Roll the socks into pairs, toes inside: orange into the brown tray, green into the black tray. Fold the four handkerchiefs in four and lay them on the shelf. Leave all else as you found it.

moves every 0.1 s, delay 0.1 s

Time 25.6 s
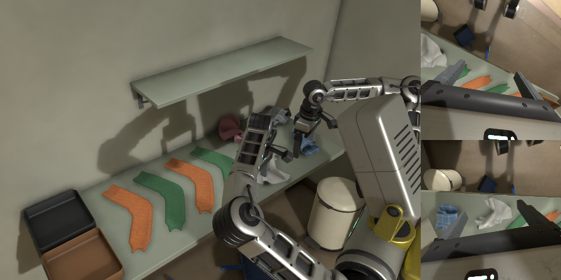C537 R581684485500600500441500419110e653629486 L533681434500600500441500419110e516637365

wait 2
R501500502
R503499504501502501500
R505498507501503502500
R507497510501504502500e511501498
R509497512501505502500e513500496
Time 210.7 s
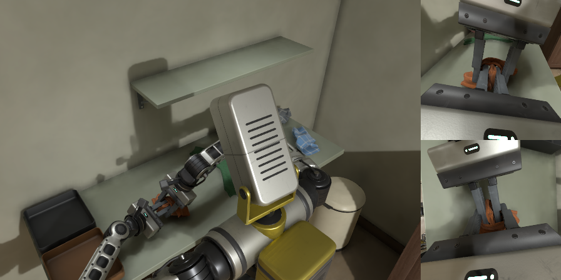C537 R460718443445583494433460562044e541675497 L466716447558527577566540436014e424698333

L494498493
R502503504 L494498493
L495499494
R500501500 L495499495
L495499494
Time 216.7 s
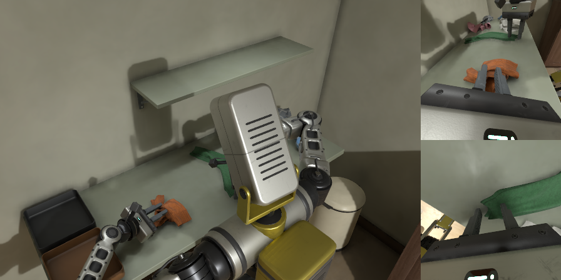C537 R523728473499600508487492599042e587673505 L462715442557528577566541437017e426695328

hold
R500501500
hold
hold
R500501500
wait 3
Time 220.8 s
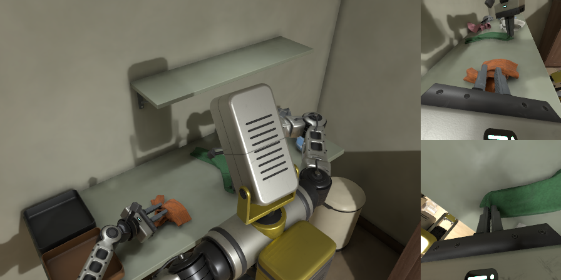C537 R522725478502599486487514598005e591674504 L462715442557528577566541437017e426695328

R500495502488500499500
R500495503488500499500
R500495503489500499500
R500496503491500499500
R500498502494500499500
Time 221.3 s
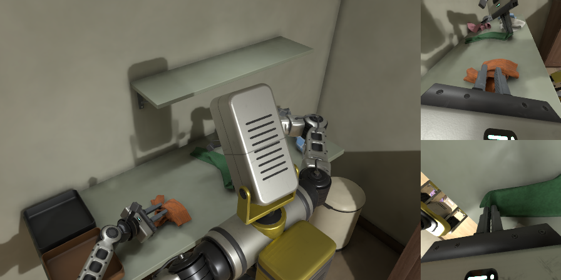C537 R522722480504594466488535593005e592676504 L462715442557528577566541437017e426695328

R499499501497500499500
hold
R500500500
hold
R500500500499500500500
R500500501497500500500
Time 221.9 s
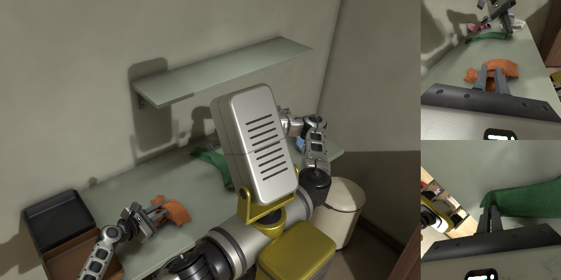C537 R522722480505593462488538592005e591676504 L462715442557528577566541437017e426695328

R500500502495500500500
R500500504491500499500
R500500505488500499500
R500500505488500499500
R500500505488500499500
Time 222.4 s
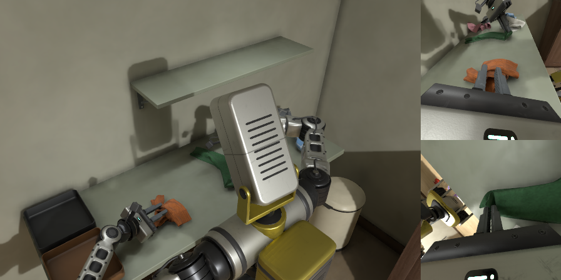C537 R522722482507583445489555583004e590679504 L462715442557528577566541437017e426695328

R499500506488500498500
R499501507488500498500
R500503507487500499500
R500505507488500499500
R499504505491500499500
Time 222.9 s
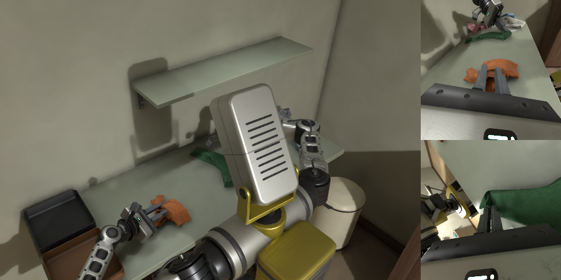C537 R522723486509568427491574567004e586683505 L462715442557528577566541437017e426695328

R499503504493500499500
hold
hold
R500500500
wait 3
R500499500500500500507
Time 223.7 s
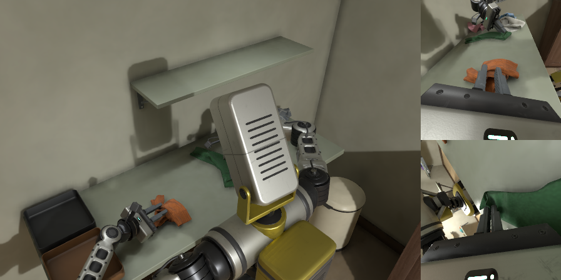C537 R522724487510564424492577564004e584684505 L462715442557528577566541437017e426695328

R500498499
R500498499500500500507
R500498499
R500497498500500500506
R500496498
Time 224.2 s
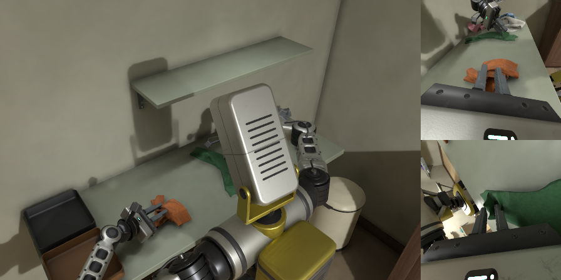C537 R522723486510564424492577564025e585684505 L462715442557528577566541437017e426695328

R500496500
R499495505
R499494510
R499493511
R499492509501500500503
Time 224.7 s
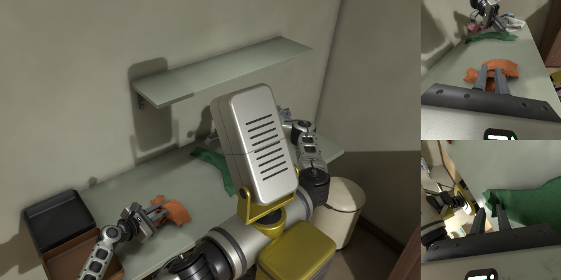C537 R521720489509564424492577564024e583683505 L462715442557528577566541437017e426695328

R499492506505500500500
R499492503510500501504
R500491501513500501500
R501491500512500501500
R500492499509500501500e506488499 Le500501500
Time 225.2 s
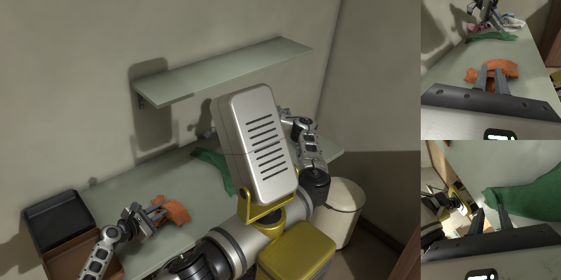C537 R521715491509575435491566575030e585678505 L462715442557528577566541437017e426695328

R500494499507500501500
hold
R500499500
hold
hold
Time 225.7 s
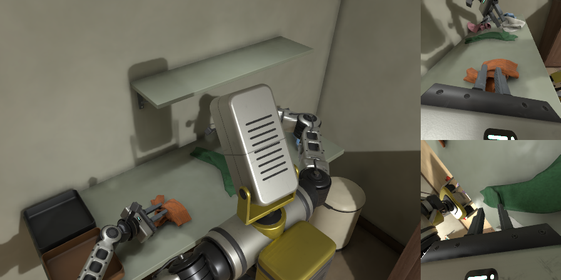C537 R521713491508581441490559580030e586676505 L462715442557528577566541437017e426695328

R499503505503500500503
R499506512507500501506
R498508516511500501500
R498510518514500501505
R498510516514500502500
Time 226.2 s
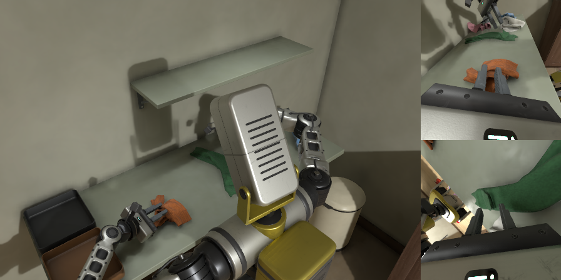C537 R520717498506590457489543589041e586675505 L462715442557528577566541437017e426695328

R499509513514500502503
R499509509515500502500
R499508506515500502500
R500507502515500502500
R500507497514500502504
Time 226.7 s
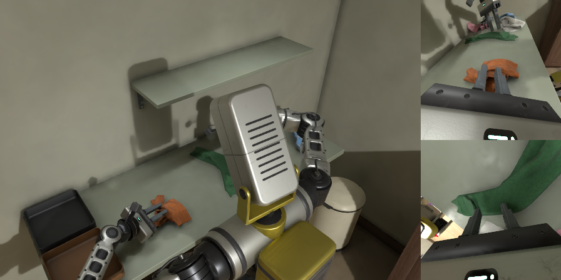C537 R520722501502599484487516598048e590674504 L462715442557528577566541437017e426695328

R500506493514500501500
R501504490514500501500
R502502487511500501500
R502501484506500501500
R502500481504500501500
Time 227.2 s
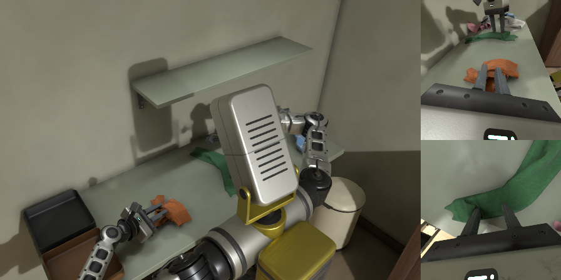C537 R520723496500600503487497599048e592673504 L462715442557528577566541437017e426695328

R503500479504500500500
R503501479
R502502480501500500500
R502503480
R502503479
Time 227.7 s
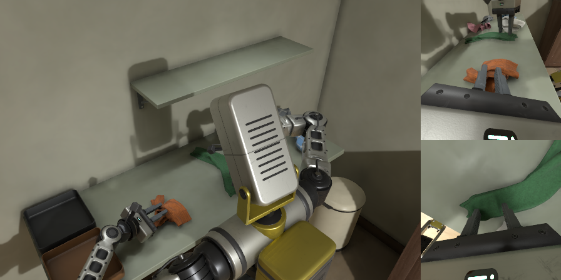C537 R522724483499600508488492599048e590673504 L462715442557528577566541437017e426695328

R502501479e494497501
R502500480e494495501
R502499484
R502498489
R501498494
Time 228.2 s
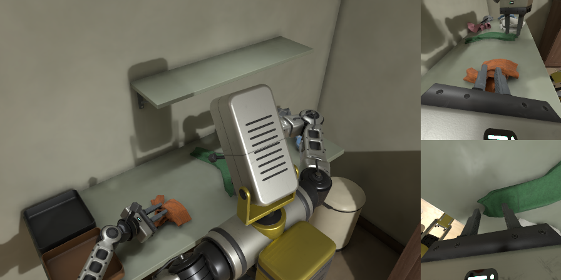C537 R523724474499600507488493599048e587671504 L462715442557528577566541437017e426695328

hold
hold
hold
R500503501
R499505501
R499507500
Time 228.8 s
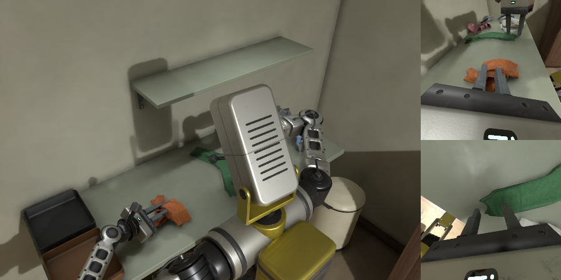C537 R523725474499600507488493599048e587672504 L462715442557528577566541437017e426695328

R500508500
R500507501
R500505501
R500503500501500500500
hold
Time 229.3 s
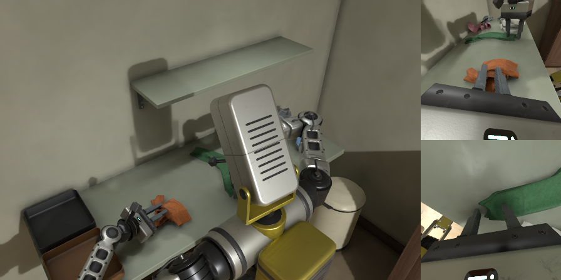C537 R523728475499600508488492599048e587673505 L462715442557528577566541437017e426695328

R500500500
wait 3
R500501500
hold
R500501500
R500501500
hold
R500501500
R500501500500500500495
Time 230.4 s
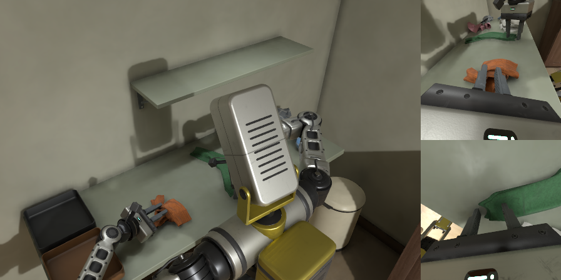C537 R523728475499600508488492599048e587674505 L462715442557528577566541437017e426695328

R500502501
R500502502500500500494
R500501502
R500501502499500500495
R500501503
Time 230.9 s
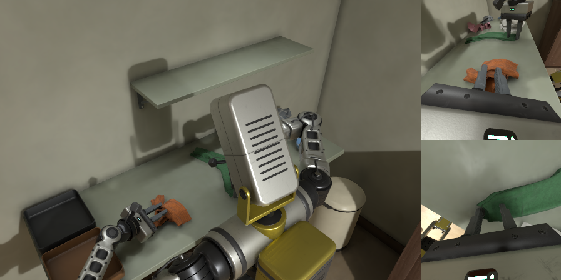C537 R523729475499600508487492599033e587674505 L462715442557528577566541437017e426695328

R500502503500500500496
R500502503
R500501502500500500495
R500501503
R500502503500500500495
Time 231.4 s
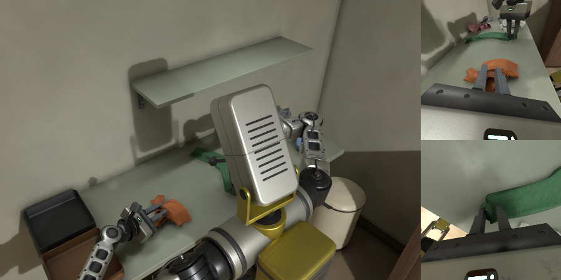C537 R523728476499600508487492599024e588674504 L462715442557528577566541437017e426695328

R500502503
R500502502499500500495
R500502503
R500501503500500500496
R500502503
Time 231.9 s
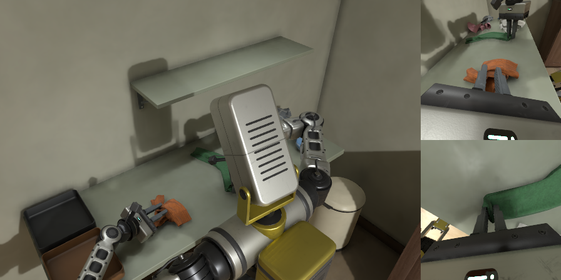C537 R522728478498600508487492599010e589674504 L462715442557528577566541437017e426695328

R500502502500500499497
R500501503
R500502503
R500502503
R500501503
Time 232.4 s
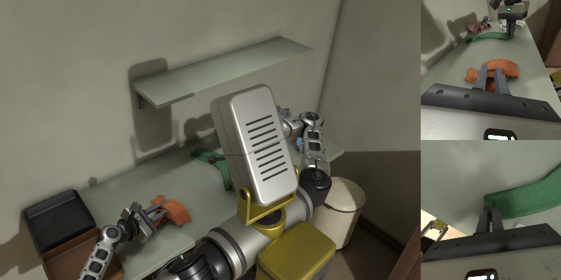C537 R522728479499600508487492599006e588674504 L462715442557528577566541437017e426695328

hold
hold
hold
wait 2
R500499501497500500500
R500496501493500500500
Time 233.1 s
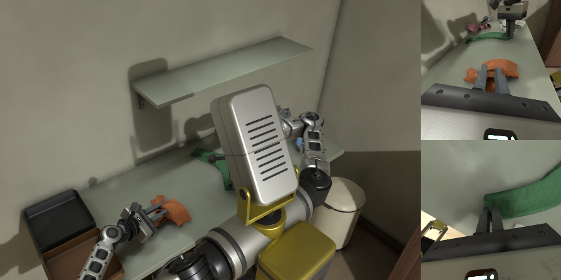C537 R522728479499600504487495599006e589674504 L462715442557528577566541437017e426695328

R500494502490501499500
R500492502488501499500
R500491503486500499500
R500490503486500499500
R500491504486500498500
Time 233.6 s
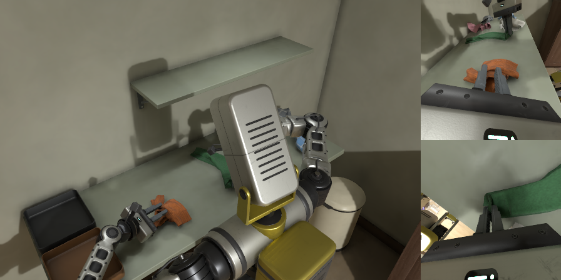C537 R522724481502598483488518598006e592675504 L462715442557528577566541437017e426695328

R500492505486500498500
R499493506486500499500
R499494506486500498500
R499496507486500498500
R499496509487500499500
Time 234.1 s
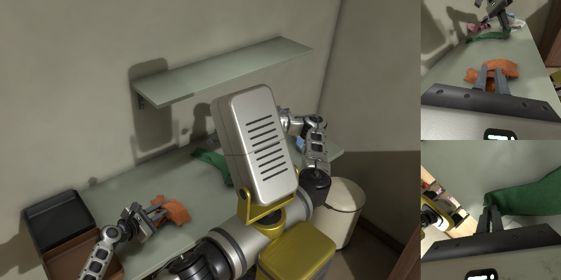C537 R522720484505590456489544589006e591677504 L462715442557528577566541437017e426695328

R499496510487500499500
R499498509487500498500
R499501510487500498500
R499502511487500499500
R499504510488500499500
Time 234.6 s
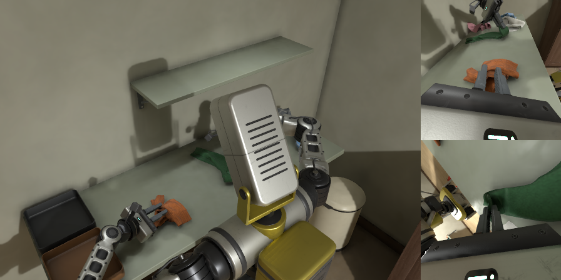C537 R521719490508574433491567574006e586680505 L462715442557528577566541437017e426695328

R499505509489500498500
R499508508491500498494
R499509507493500499500
R499508505495500500500
R499506504497500500500
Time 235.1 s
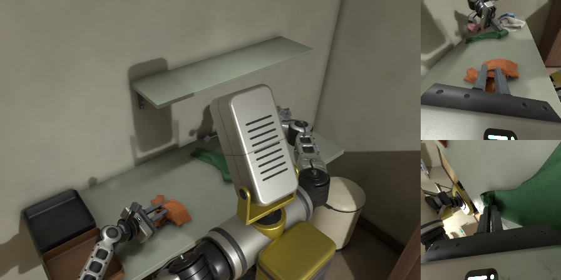C537 R520723494509564423492577563005e581684505 L462715442557528577566541437017e426695328

R500504502
hold
hold
hold
R500500501499500500500
R500500503
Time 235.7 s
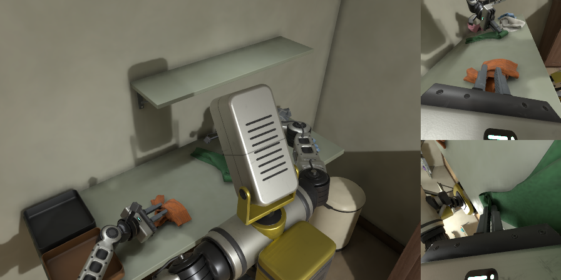C537 R521724495509563423492578562005e580685505 L462715442557528577566541437017e426695328

R499500505499499500500
R499500506499499500500
R500500506499500500500
R500500504499500500510
R499499501499500500506
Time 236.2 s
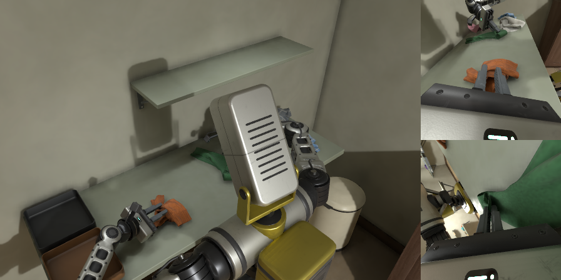C537 R520724497510561422492579561015e578685505 L462715442557528577566541437017e426695328

R500498498500500500509
R501497498e501495501
R500497498500500500505
R500498498
R500498498
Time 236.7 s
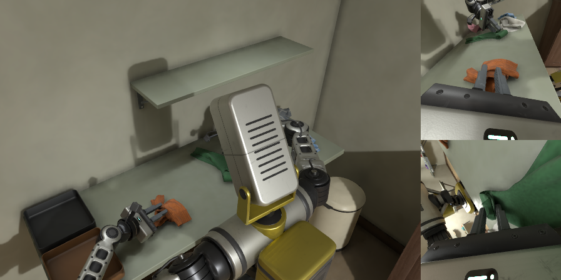C537 R520723496510561422492579561022e578684505 L462715442557528577566541437017e426695328

hold
R500499500
R500497503
R500495507500500500503
R499494508
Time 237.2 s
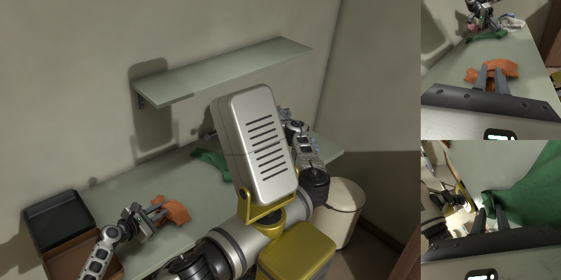C537 R520721498510561422492579561022e578683505 L462715442557528577566541437017e426695328

R499494507
R499494507
R499494508e493492501
R499495507e494486501
R499495506e494487501
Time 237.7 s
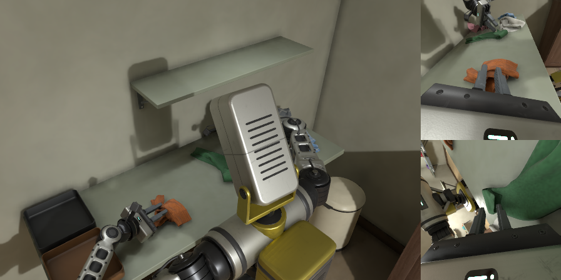C537 R520718502510561422492579561025e574679506 L462715442557528577566541437017e426695328

R500497504e496493501
R500499502
hold
hold
hold
R500499498503500500503
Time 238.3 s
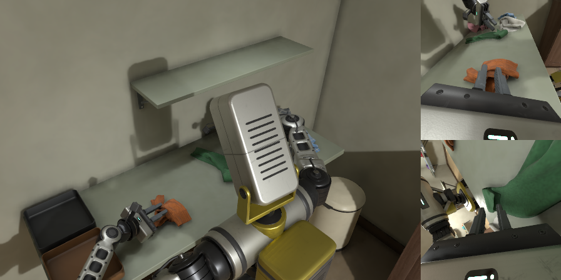C537 R519717503510561422492579561025e573677506 L462715442557528577566541437017e426695328

R500497496507500501505
R500495495511500501500
R500495494514500501500
R500496493516500502500
R500498493516500502505
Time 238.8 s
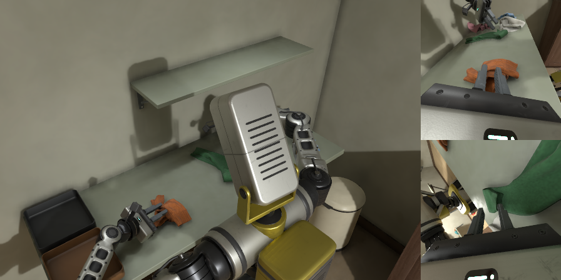C537 R519715500508577437490563577030e581673505 L462715442557528577566541437017e426695328

R500499493516501502500
R500500493515501502500
R501501492515500502500
R501502491515500502505
R501503491515500502500
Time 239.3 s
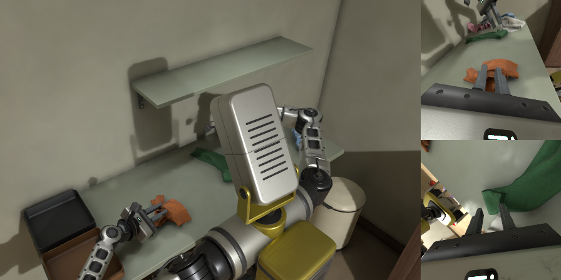C537 R520715496505592460489540591040e589669504 L462715442557528577566541437017e426695328

R501503490515500501500e507491497
R500503491516500501500
R500503492516500502504
R501504493514500502500
R501505494513500501500
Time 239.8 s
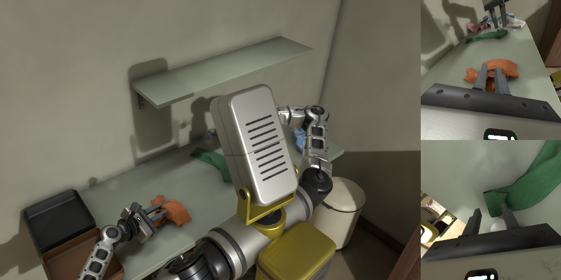C537 R520717491501600492488508599044e591665503 L462715442557528577566541437017e426695328

R500507495512500501500
R500510495511500501500
R501512497509500501500
R501512499507500501500
R500512499504500500500
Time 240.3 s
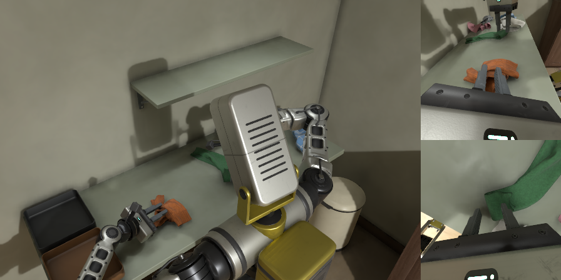C537 R521722489499599510488489599044e590665503 L462715442557528577566541437017e426695328

R500512499502500500500
R500510499
R500507500
R500504500
hold
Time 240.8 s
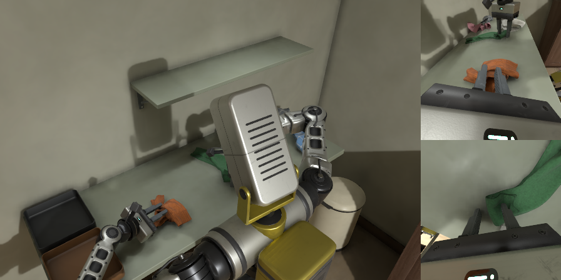C537 R520727488498599514488486598044e590667503 L462715442557528577566541437017e426695328

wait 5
R500501500
R500501500500500500495
R500501501
R500501502500500500490
R500501502
R500501502500500500485
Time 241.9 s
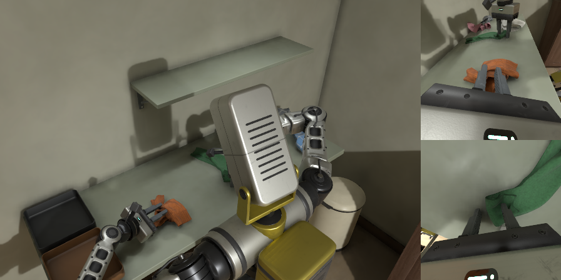C537 R520728489498599514488486598029e590667503 L462715442557528577566541437017e426695328

R500501502
R500501503500500500495
R500502503
R500502502499500500495
R500502502
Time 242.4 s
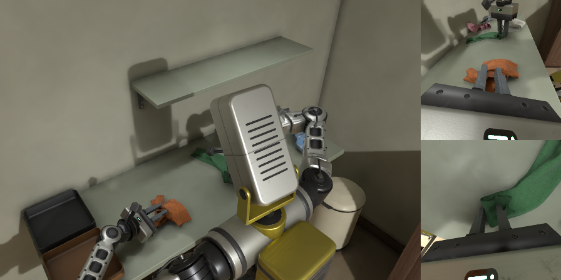C537 R520728491498599514488486598020e590667503 L462715442557528577566541437017e426695328

R500502502500499499495
R500502503
R500503502500500500495
R500502502
R500502502499500500496
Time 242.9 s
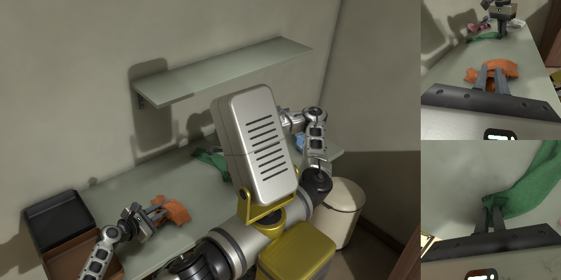C537 R520727492498599514488486598011e590667503 L462715442557528577566541437017e426695328

R500502503
R500502503
R500502503
R500502503
hold
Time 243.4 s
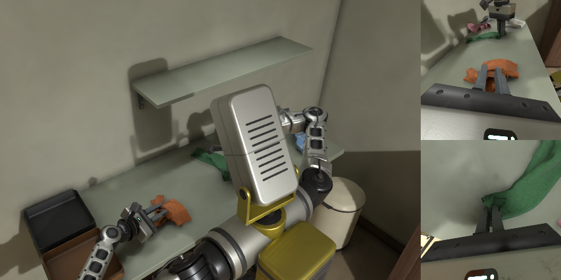C537 R520727493498599514488486598007e591668503 L462715442557528577566541437017e426695328

hold
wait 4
R501499499498500499500
R503496497496500499500
R505493494494500499500
R506490492492500499500
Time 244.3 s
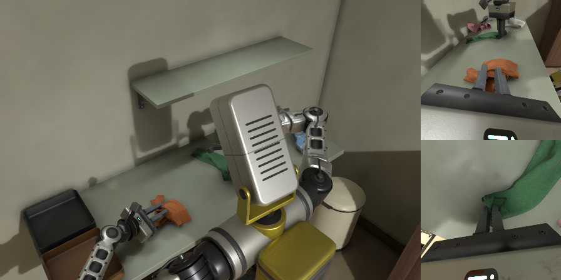C537 R521726492499600509487490599007e592667503 L462715442557528577566541437017e426695328

R509490490491500499500
R511491488489500499500
R512491488488500499500
R511492490489500499500
R508494494488500499500
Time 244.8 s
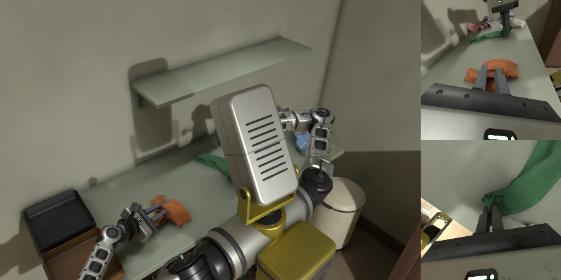C537 R527720486501599488488512598007e598668502 L462715442557528577566541437017e426695328

R505495499487500498500
R502495504486500498500
R500496507486500498500
R498496509486500498500
R498497510487500498500
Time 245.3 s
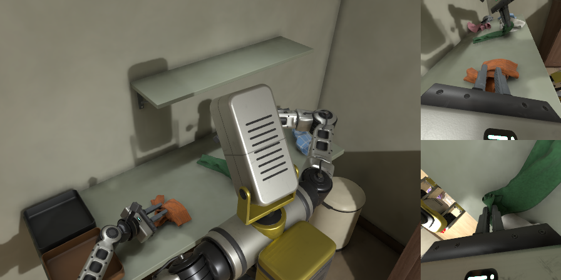C537 R528718488505594465488535593007e597670502 L462715442557528577566541437017e426695328

R498499509487500499500
R499500508486500499500
R499502508486500498500
R499504508487500498500
R499505509487500499500e488504503
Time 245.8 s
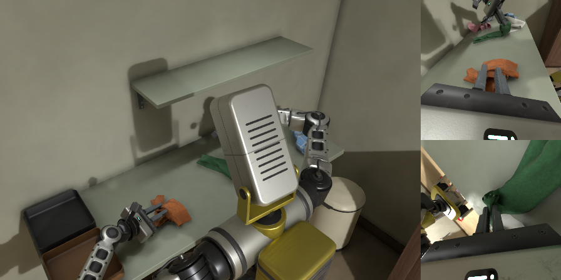C537 R527718493508581442490559580007e591673504 L462715442557528577566541437017e426695328

R499505509488500499500
R499507508489500498500
R500509507490500499500
R500508506492500499500
R500506504495500499500
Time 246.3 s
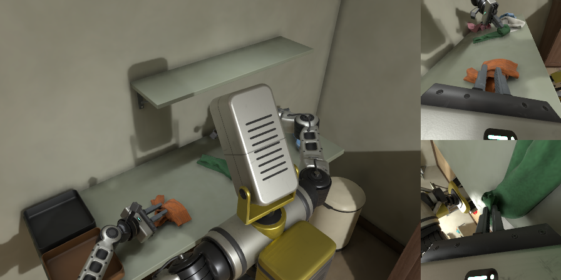C537 R527722497509566425492575565007e585677505 L462715442557528577566541437017e426695328

R499504502
R500501501499500500500
R500500500
hold
hold
